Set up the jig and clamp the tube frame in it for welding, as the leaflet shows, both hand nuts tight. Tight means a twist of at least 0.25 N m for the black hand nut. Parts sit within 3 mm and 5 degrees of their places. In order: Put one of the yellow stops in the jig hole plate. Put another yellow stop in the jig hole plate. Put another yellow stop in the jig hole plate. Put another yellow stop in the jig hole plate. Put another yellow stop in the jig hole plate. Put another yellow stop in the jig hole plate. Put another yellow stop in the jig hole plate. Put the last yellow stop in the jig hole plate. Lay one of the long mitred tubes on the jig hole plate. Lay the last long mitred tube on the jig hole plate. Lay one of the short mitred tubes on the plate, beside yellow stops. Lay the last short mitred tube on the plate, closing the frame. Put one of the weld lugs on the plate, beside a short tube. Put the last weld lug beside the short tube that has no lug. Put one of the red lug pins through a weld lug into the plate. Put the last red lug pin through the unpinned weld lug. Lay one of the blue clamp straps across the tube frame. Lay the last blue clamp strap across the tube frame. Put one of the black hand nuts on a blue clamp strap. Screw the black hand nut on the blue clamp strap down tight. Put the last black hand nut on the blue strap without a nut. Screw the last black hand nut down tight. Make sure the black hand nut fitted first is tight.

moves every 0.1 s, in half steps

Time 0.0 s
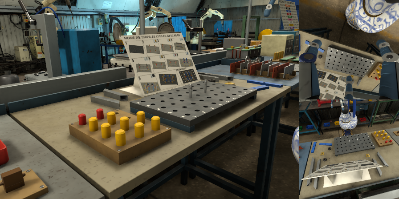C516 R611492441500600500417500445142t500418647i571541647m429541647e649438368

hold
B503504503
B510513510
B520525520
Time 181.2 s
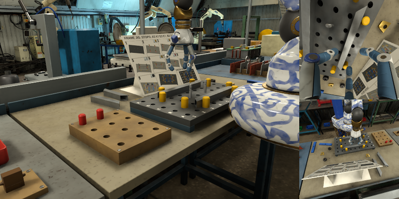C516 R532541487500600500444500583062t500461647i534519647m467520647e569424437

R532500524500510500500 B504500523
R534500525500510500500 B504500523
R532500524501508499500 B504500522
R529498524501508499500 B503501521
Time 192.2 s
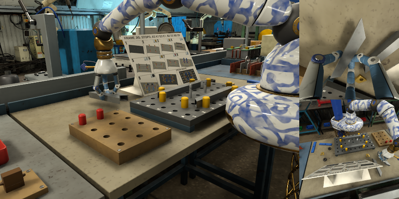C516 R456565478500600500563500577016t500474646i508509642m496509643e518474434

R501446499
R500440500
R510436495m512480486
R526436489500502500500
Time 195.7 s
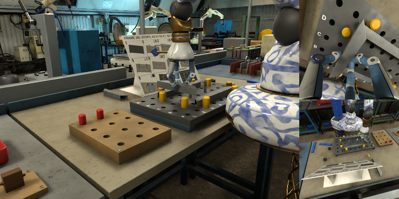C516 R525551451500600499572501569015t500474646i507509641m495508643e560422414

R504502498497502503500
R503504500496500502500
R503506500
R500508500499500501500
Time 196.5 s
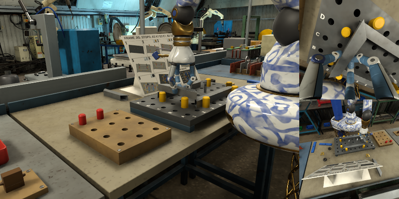C516 R526554450498600497572504569015t500473646i506508641m495508644e558423416

R498502496
hold
hold
hold
Rt501526488m507477489
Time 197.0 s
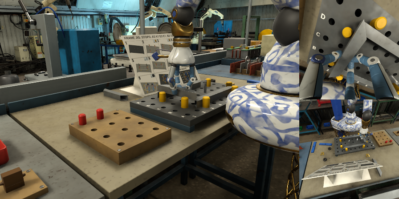C516 R525555450498600497572504569015t500473647i506508641m495508644e557423416

hold
Rt500524489i488488490m518485484
hold
hold
hold
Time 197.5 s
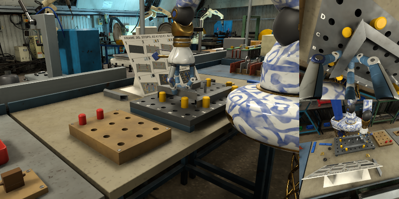C516 R525555450498600497572504569016t500474647i507509641m496509643e557423416

hold
R499498501
R499498501497498500500m516484485
R499500501
R499504501
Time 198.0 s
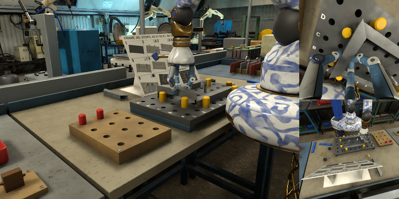C516 R525555450498600496572504569016t500474647i507509641m496509643e557424417

R500506500
R500506500
R500506500
R500506500
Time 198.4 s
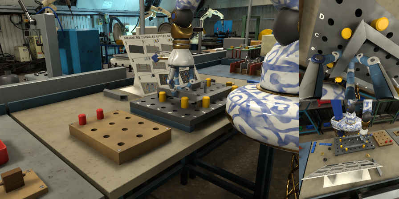C516 R525557450498600496572505569016t500474647i507509641m496509643e556424417

R501506499
R501508499
R501508499
R500508500
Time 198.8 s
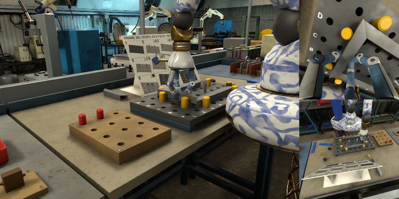C516 R525559450498600496572505569015t500474647i507509641m496509643e554425418

R500506500
R500506500
R500506500
R500508500t500524489m516483485
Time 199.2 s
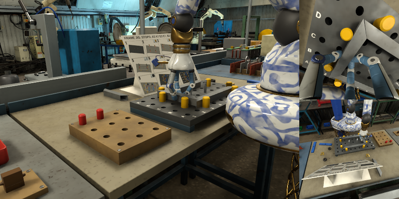C516 R525560450498600496572505569015t500474647i507509641m496509643e553426419

R500506500
R501506499
R501506499
R500506500
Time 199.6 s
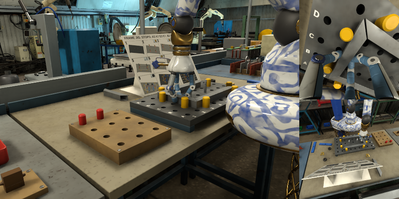C516 R525562450498600496572505569015t500474646i507509641m496509643e552427419

R500504500
R500498500
hold
Rm517484485
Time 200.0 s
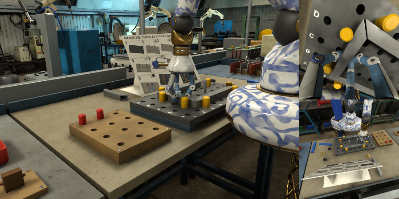C516 R525562450498600496572505569015t500474647i507509641m496509643e552427420

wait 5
R500500500500498500500
hold
hold
R499500499
R499500499500502500500
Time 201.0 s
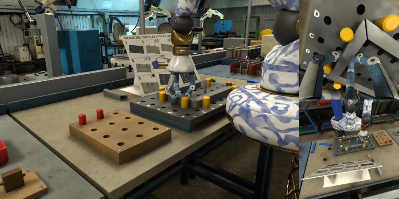C516 R525562450498600496571505570015t500474646i507509641m496509643e552427420

hold
R499500499
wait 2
Rt500518492i491491493m513488489
Rt500506498i497497498m505495497
Rt500499500i501500500m499500500
Rt500498500i501500500m499500500
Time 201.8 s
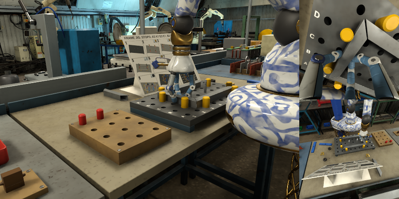C516 R525562450498600496572505569019t500472647i508510642m495510644e552427419

Rt500498500i501500500m498500500
Rt500498500i502500500m498500500
R500502500t500495500i508503501m492502500
Rt500490500i520507504m478508502
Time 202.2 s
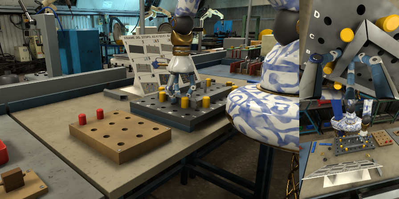C516 R525562450498600496572505569028t500468647i513512642m490512644e552427419

Rt500489500i524509504m471512502
Rt500494500i516506503m481507502
Rt500499500m492502501
Rt500503500
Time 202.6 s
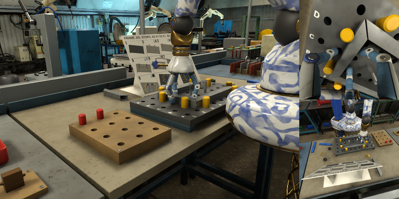C516 R525562450498600496572505569061t500460647i531519646m467520646e552427420

hold
hold
hold
R500488500501500499500
R500476500
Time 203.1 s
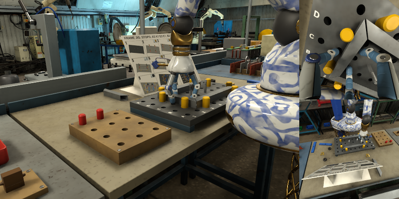C516 R525561450498600496572504569059t500463647i532519646m468519647e552426419

R500462500504500498500
R500452500504500498500i501500500
R494446500504492498500
R490450502504482498500
